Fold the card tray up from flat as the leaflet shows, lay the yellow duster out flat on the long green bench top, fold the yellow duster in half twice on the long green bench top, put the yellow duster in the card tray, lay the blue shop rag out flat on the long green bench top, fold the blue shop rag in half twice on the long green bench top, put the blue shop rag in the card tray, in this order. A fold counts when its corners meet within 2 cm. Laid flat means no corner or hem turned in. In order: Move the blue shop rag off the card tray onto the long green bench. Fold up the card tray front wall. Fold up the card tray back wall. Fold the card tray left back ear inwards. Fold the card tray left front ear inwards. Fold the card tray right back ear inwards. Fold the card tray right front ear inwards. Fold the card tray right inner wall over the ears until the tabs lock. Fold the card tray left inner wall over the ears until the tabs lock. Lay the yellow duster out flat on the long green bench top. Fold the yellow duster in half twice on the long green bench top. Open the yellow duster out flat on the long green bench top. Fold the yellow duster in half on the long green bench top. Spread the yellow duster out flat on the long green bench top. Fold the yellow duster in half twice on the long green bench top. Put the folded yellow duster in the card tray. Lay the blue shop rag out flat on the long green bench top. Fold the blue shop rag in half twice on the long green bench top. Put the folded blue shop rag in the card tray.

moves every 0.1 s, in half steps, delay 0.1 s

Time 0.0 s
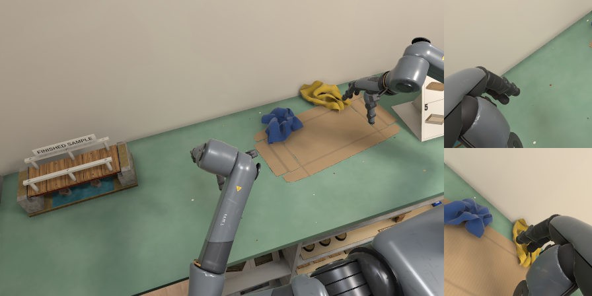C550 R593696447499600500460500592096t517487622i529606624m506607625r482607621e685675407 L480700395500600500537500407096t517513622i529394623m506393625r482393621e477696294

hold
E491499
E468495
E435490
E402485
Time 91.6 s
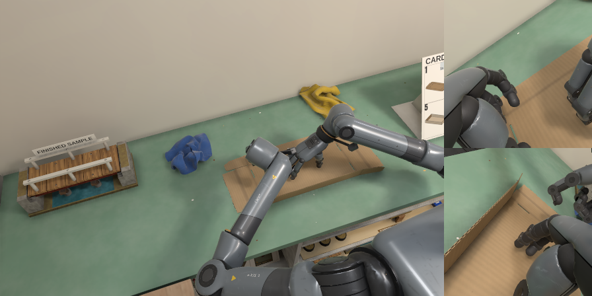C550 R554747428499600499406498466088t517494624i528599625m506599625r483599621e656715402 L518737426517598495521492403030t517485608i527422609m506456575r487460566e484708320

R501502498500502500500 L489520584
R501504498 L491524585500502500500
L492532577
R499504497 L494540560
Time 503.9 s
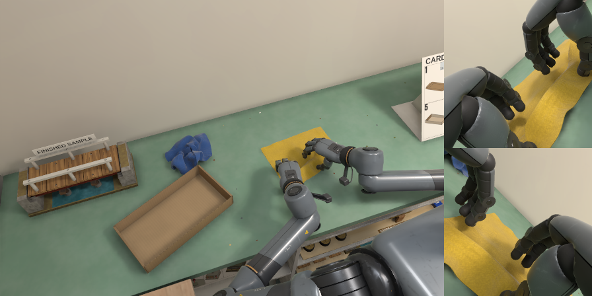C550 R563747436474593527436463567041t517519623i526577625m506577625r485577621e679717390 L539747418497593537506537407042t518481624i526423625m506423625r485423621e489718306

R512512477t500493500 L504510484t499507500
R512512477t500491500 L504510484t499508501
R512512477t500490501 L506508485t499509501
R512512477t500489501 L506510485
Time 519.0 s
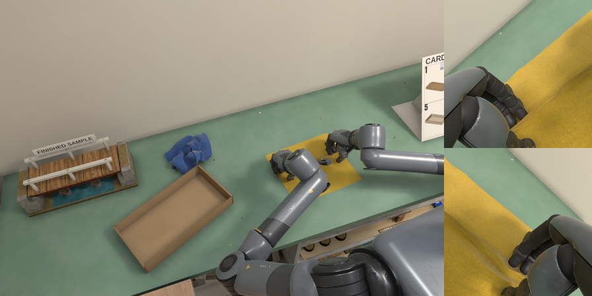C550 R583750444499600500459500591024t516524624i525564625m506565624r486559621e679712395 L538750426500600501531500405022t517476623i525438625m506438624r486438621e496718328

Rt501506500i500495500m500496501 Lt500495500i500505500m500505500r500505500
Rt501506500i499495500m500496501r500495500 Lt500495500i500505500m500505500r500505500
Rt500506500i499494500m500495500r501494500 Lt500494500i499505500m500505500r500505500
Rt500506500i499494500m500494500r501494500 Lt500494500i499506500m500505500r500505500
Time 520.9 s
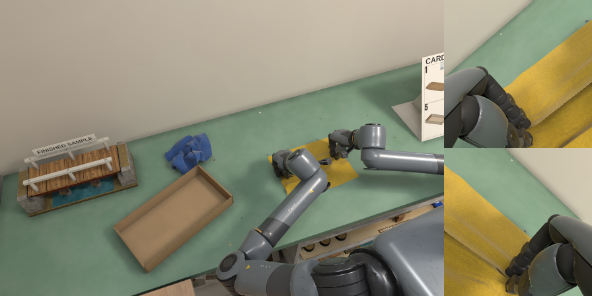C550 R583749444499600500459500591000t515536624i524549624m506553625r487547621e679712395 L538749426500600500531500405000t517467625i524450625m506450626r487453621e495718329

R504466502 L498466499i499512495
R503460499 L499460497
R503460497 L497460497
R503460499 L497462497
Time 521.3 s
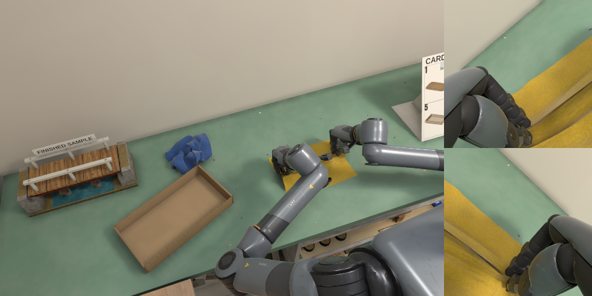C550 R583743444499600499459500591000t515536624i524549625m506551625r487547621e679710396 L538743425500600500532500405000t517465625i524449625m506450626r487453621e495717330

R503460499 L497464497
R503460499 L499462497
R503462499 L499460497
R503462497 L500462496
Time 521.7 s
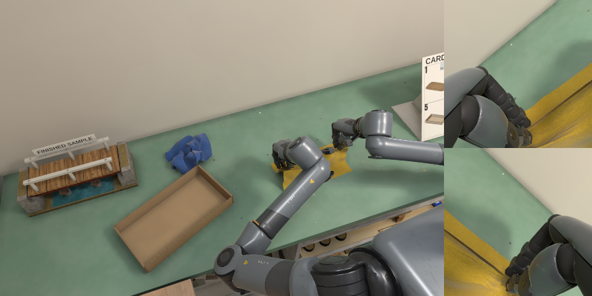C550 R584735443499600499459500591000t515537624i524549625m506551625r487547621e679708398 L538735425500600500532500405000t517465625i524449625m506450626r487453621e494715332

R504462495 L499462493
R506464490 L503462488
R511464485 L505464483e492488508
R512468481 L507468479
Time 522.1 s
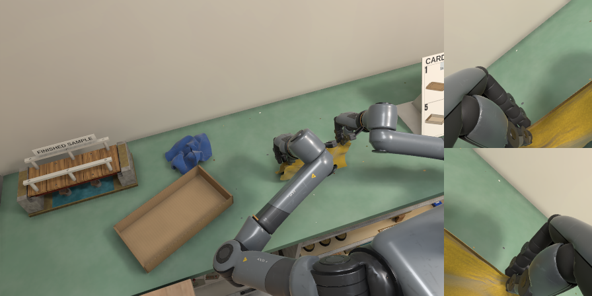C550 R584727442499600499459500591000t515537624i524549625m506551625r487547621e679706400 L538726424500600500532500405000t517465625i524449625m506450626r487453621e494713334

R511470479e508486506 L507472477
R511474479 L507476477
R510478480 L505480478
R509484484 L503484482
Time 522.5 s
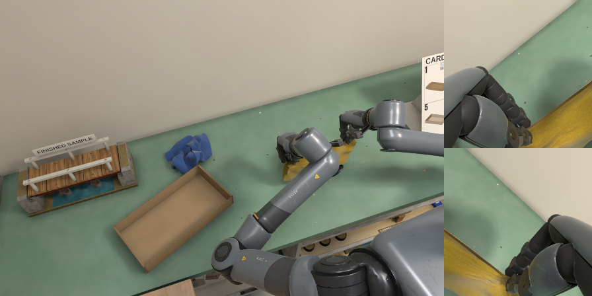C550 R586720437499600500459500591000t515537624i524549625m506551625r487547621e680704401 L540720419500600500532500405000t517465625i524449625m506450626r487453621e493712335

R507488488 L504488486
L501492492
hold
hold
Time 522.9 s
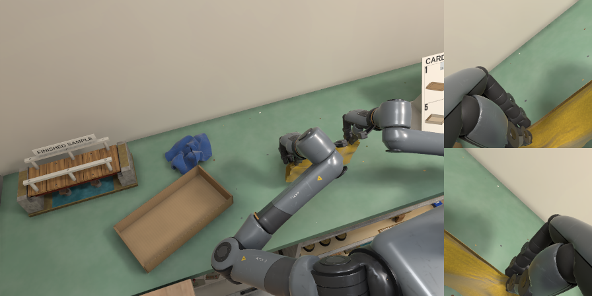C550 R587717434499600500459500591000t515537624i524549625m506551625r487547621e681703401 L541717416500600500532500405000t517465625i524449625m506450626r487453621e493712335

hold
hold
hold
hold
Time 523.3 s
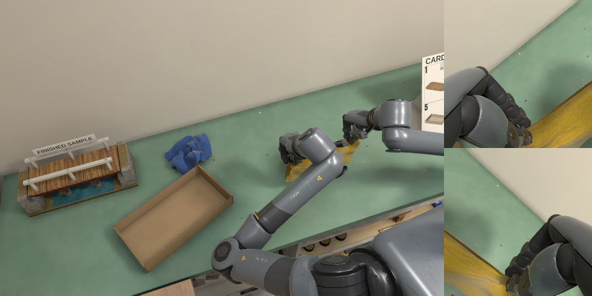C550 R587717435499600499459500591000t515537624i524549625m506551625r487547621e681703401 L541717416500600500532500405000t517465625i524449625m506450626r487453621e493712335

hold
hold
hold
hold
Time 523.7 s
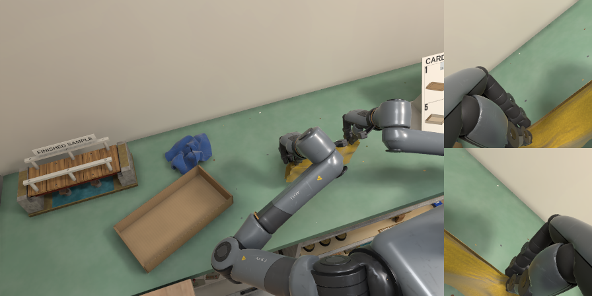C550 R587717435499600499459500591000t515537624i524549625m506551625r487547621e681703401 L541717416500600500532500405000t517465625i524449625m506450626r487453621e493712335

hold
hold
hold
hold
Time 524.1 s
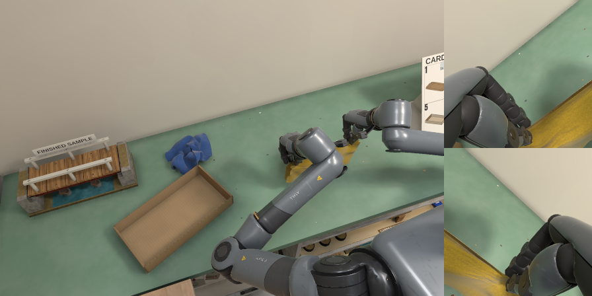C550 R587717435499600499459500591000t515537624i524549625m506551625r487547621e681703401 L541717416500600500532500405000t517465625i524449625m506450626r487453621e493712335

hold
R500500500 L500502500
R498500499 L502502501
hold
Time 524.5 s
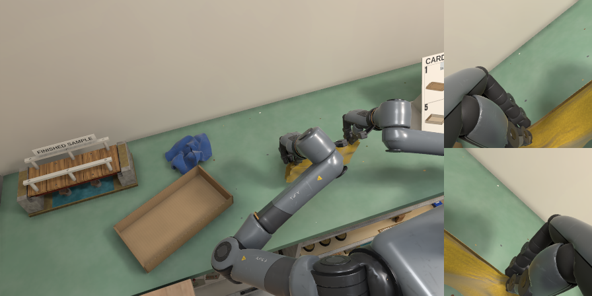C550 R587717434499600499459500591000t515537624i524549625m506551625r487547621e681703401 L541717416500600500532500405000t517465625i524449625m506450626r487453621e493712335

hold
hold
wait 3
R498508504 L498506504
R496516509 L496514509
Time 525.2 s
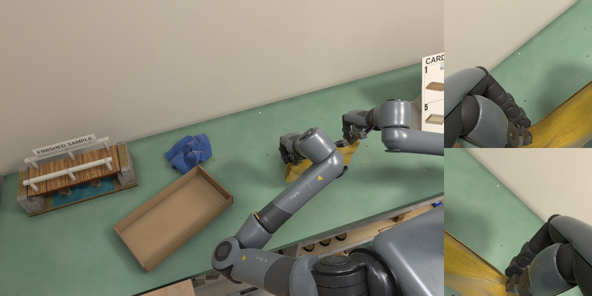C550 R587717434500600499459500591000t515537624i524549625m506551625r487547621e680703401 L541717416500600500532500405000t517465625i524449625m506450626r487453621e493712335

R494522515498500499500 L494522515498500499500
R492524518496500498500 L492524520496500498500
R492524525494500498500 L490524524494500498500
R491522527493500497500 L489522528493500497500
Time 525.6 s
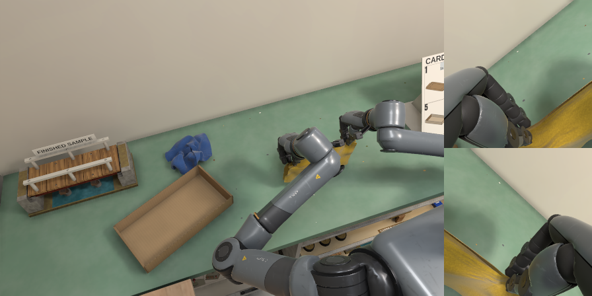C550 R586722437500600498459502591000t515537624i524549625m506551625r487547621e679704401 L540722419501600498532498405000t517465625i524449625m506450626r487453621e494713335

R489520528491500496500 L488518530491500496500
R489518528491500496500 L488518530491500496500
R488520530491500496500 L489518528491500496500
R490520530491500496500 L489520526491500496500
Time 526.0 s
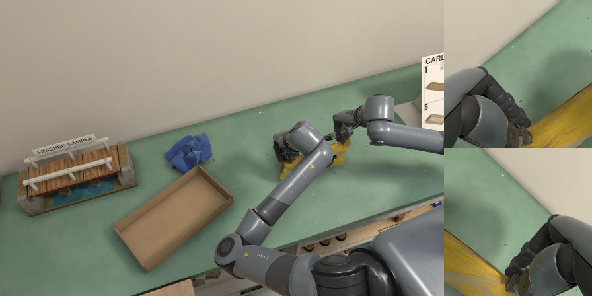C550 R583726443503600491459509591000t515537624i524549625m506551625r487547621e675704403 L538726425503600492532491406000t517465625i524449625m506450626r487453621e495712338

R490520528493500497500 L489522526493500497500
R490522524492500499500 L489522526493500497500
R492524525493500497500 L489522526491500496500
R491522527493500497500 L489522526493500497500
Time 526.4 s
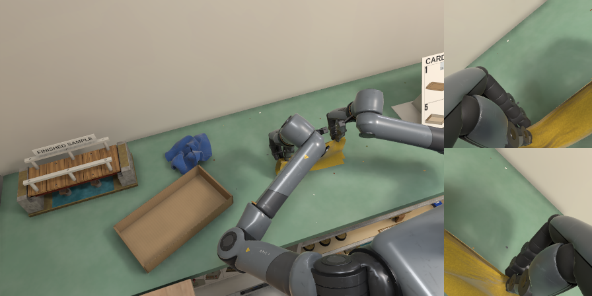C550 R581731449506599484460517590000t515537624i524549625m506551625r487547621e670705405 L536731431506599485531484406000t517465625i524449625m506450626r487453621e497711342

R491522527491500496500 L489524526493500497500
R489524526491500496500 L489524526493500497500
R489524526493500497500 L489522526491500496500
R491524527493500497500 L489522526491500496500
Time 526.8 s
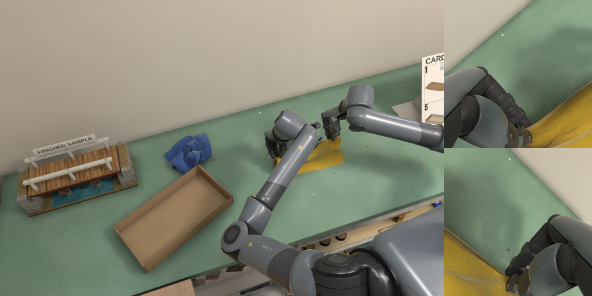C550 R579736454509597477460524589000t515537624i524549625m506551625r487547621e665704408 L533736436509597478531477408000t517465625i524449625m506450626r487453621e499710346

R491520527493500497500 L489522526493500497500
R491520527491500496500 L491522527493500497500
R489518528491500496500 L489520528493500497500
R489518528492500499500 L489520528491500496500
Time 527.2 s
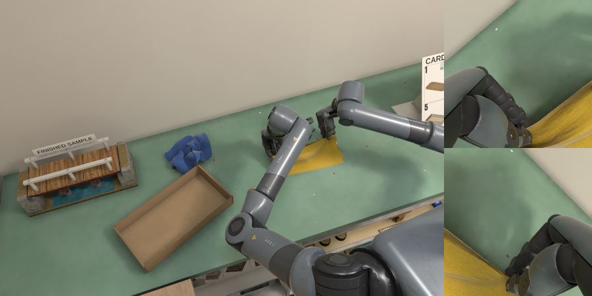C550 R577741460511595471461531587000t515537624i524549625m506551625r487547621e659704410 L531740442511595472530470410000t517465625i524449625m506450626r487453621e502708351

R490518530493500497500 L489516528491500496500
R490516530493500497500 L489514528493500497500
R490512530493500497500 L489512528494500498500
R489510526494500498500 L489510526494500498500
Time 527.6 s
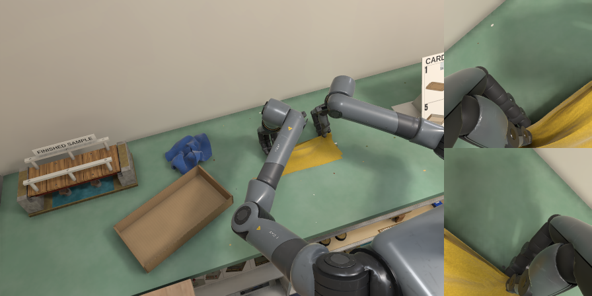C550 R575745466513593465462538584000t515537624i524549625m506551625r487547621e651702412 L529744448514593465529462412000t517465624i524449625m506450626r487453621e506705357

R492506520 L492506520
R496504514498502499500 L494502515498500499500
R497500507
R499500502500500500500
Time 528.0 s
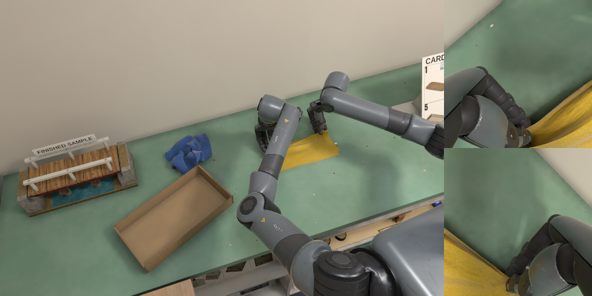C550 R573746471514591461463541583000t515537624i524549625m506551625r487547621e646700413 L527746453515591462528459413000t517465624i524449625m506450626r487453621e510701361

hold
hold
Lt501481493i499512495
Rt503512496i500496498m500501499r500506500 Lt501488496i500505498m500501498r500495501
Rt502498498i501509500m500510500r499513500 Lt500501498i501490501m500490499r499489500
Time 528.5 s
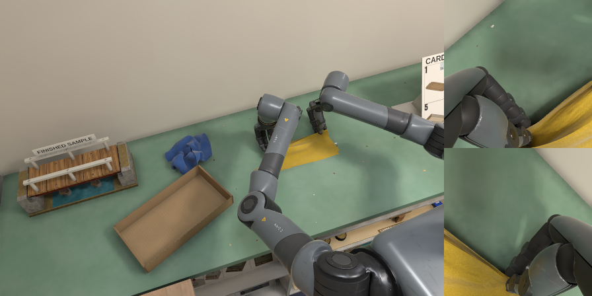C550 R573746471514591461463541583000t515537624i524549625m506551625r487547621e645700413 L527746453515591462529459413000t517464624i524449625m506450626r487453621e510701361

Rt502489499i501516500m500513499r498520500 Lt500510499i501485500m500483499r498481500
Rt502486499i502519500m500514500 Lt499513500i502482500r499485500
Rt500488501i501515500m500510501 L500500500i501488499m500489500r499491500
Rt500495501i501507500m500506501r500504500 Lt500505500i500495499r499495500
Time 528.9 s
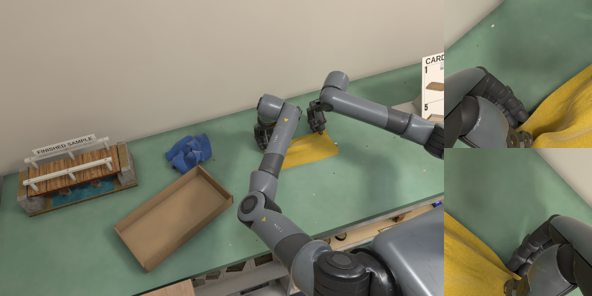C550 R573746471515591461463541583017t517529623i525563625m506563624r486565621e645700413 L527746453515591462529459413019t517471623i525436625m506436625r486436621e510701361

Ri500501500 Lt500501500
hold
Lr500499500
hold
hold
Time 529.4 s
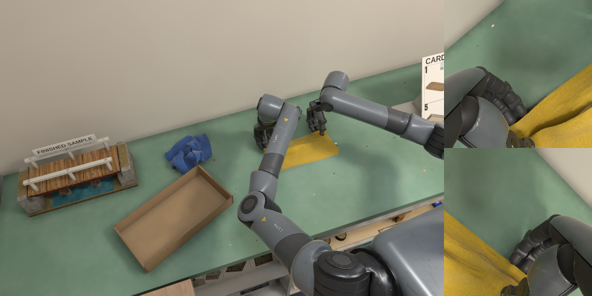C550 R573746471515591461463541583028t517524624i526569625m506569625r485569621e645700413 L527746453515591462529459413028t517476624i526431624m506431625r485431621e510701361

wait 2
R498490504 L498492504
R498482506 L499484508
R497472507502500501500 L499472508502500501500e497480507
R498466506506500502500 L498466506506500502500
R502464496511500505500 L500466494511500505500
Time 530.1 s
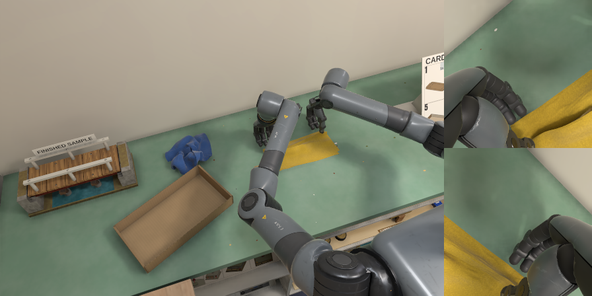C550 R572743472514591462463541583028t517524624i526569625m506569625r485569621e645698414 L527742454515591462529459413028t517476624i526431624m506431625r485431621e510699362

R508470482517498507500 L506470481517500507500
R511472472523498507500 L511472472522500509500
R514476467525500508500 L514476467524500510500
R513480469522500509500e556512486 L514480467520500508500
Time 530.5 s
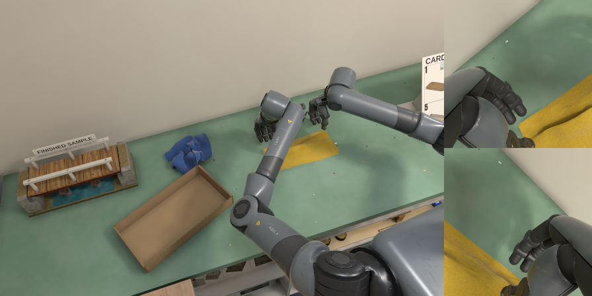C550 R573736470510596473460528587028t517524624i526569625m506569625r485569621e653700412 L528736452510596474531472409028t517476624i526431624m506431625r485431621e504702357

R511484472518500508500 L511484472518500508500
R508488480515500506500 L507488479515500506500
R506492485509498504500 L506492485509500504500
R503496493504498502500 L503494493
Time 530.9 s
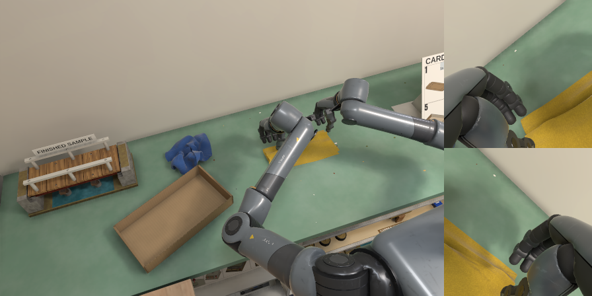C550 R576733464504599488459512591028t517524624i526569625m506569625r485569621e663702409 L530732446504599488532487406028t517476624i526431624m506431625r485431621e499707349

hold
L500500500500500500500
R500500500
hold
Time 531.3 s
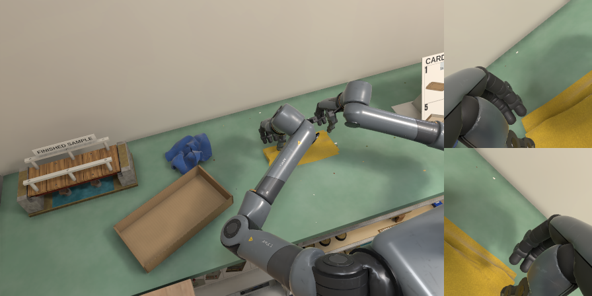C550 R576732464504599490459511590028t517524624i526569625m506569625r485569621e664703409 L530732445504599490532489406028t517476624i526431624m506431625r485431621e499707348

hold
hold
R498506504502500501500t500498500i500502500m500502500r500502500 L498506504502500501500t500502500i500498500m500498500r500498500
R497514507506500502500 L500514506506500502500
R497520512507500503500 L501522509507502503500
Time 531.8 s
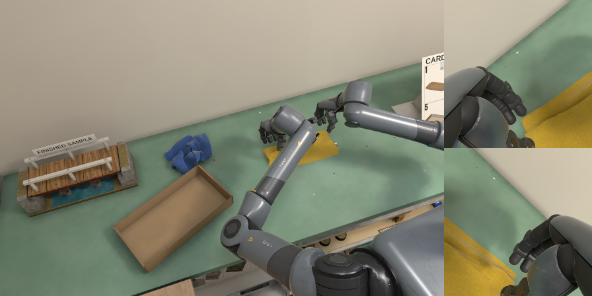C550 R576733464504599491458510590029t517524624i526569625m506570625r485569621e664703409 L530732445503600491532490406029t517476624i526431624m506431625r485431621e499707348

R496526514509500504500 L500526511507502503500
R496528514509500504500 L500530511507502503500
R495530511507500505500 L500530511507502503500
R496530509505500504500 L499530508507500503500
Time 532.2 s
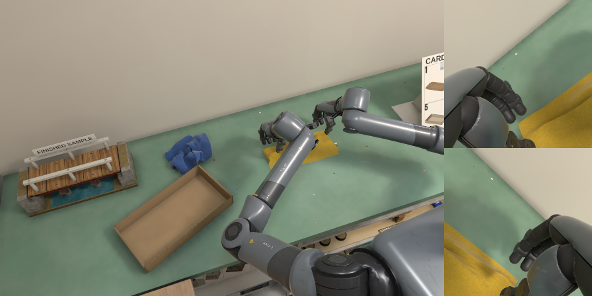C550 R575738467501600497458504591032t517522624i526571625m506571625r485571621e665705407 L530738448501600496531496405032t517478624i526429624m506429625r485429621e500710346

R500532506504500502500 L498532504
R500528504 L499530502503500499500
R499526502502500501500 L500526500e499504493
R500520500 L500520500
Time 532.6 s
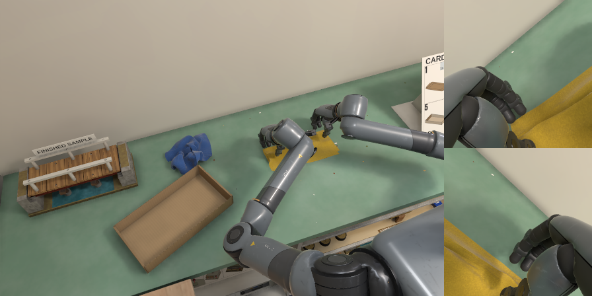C550 R574744469500600499458501591032t517522624i526571625m506571625r485571621e665708406 L530744449500600499531499405032t517478624i526429624m506429625r485429621e500712345

R498516499 L500514500
hold
R500502500
hold
